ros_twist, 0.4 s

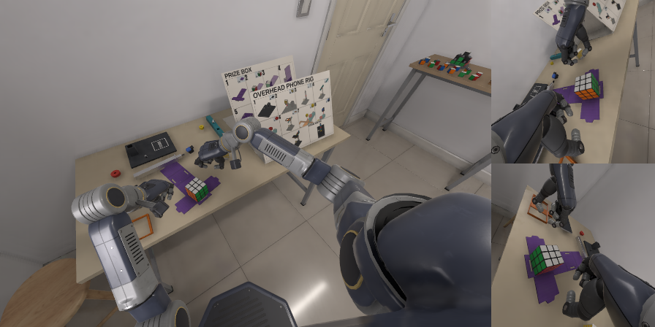R 562 -66 76, 17 6 -98, 35 93 12, 12, tips 17 27 106, 17 65 108, 6 44 74, -10 40 66, -21 39 59. L 467 104 70, 0 0 -100, -86 51 0, 16, tips 17 -24 106, 17 -66 108, 6 -44 74, -10 -40 66, -22 -39 60. Base. Camera 106 -29 604, 61 -24 -75, -36 -93 0

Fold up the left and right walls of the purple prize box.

right_twist: {linear: {x: 0.061, y: -0.007, z: -0.099}, angular: {x: 0.01, y: -0.18, z: 0.60}}
right_gripper: {position: 0.010}
right_thumb: {thumb_x: 0.000, thumb_y: -0.003, thumb_z: 0.001}
right_index: {index_x: 0.003, index_y: -0.004, index_z: 0.000}
right_middle: {middle_x: 0.000, middle_y: 0.000, middle_z: 0.000}
right_ring: {ring_x: 0.000, ring_y: 0.000, ring_z: 0.000}
right_little: {little_x: 0.000, little_y: 0.000, little_z: 0.000}
left_twist: {linear: {x: 0.075, y: -0.002, z: -0.090}, angular: {x: 0.00, y: 0.00, z: 0.00}}
left_gripper: {position: 0.009}
left_thumb: {thumb_x: 0.000, thumb_y: -0.004, thumb_z: -0.002}
left_index: {index_x: 0.003, index_y: 0.013, index_z: -0.004}
left_middle: {middle_x: 0.000, middle_y: 0.000, middle_z: -0.004}
left_ring: {ring_x: 0.000, ring_y: 0.000, ring_z: -0.002}
left_little: {little_x: 0.001, little_y: -0.001, little_z: -0.003}
cmd_vel: {linear: {x: 0.000, y: 0.000}, angular: {z: 0.000}}
